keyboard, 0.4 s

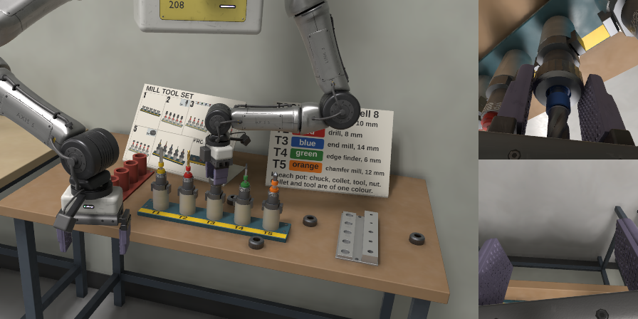R -231 496 781, 0 100 -1, -100 0 -2, 94. L -30 591 1310, 0 100 1, 47 0 -88, 42. Base. Camera 736, 2 38 93, 100 -6 0

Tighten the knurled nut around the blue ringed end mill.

L> e44 z14
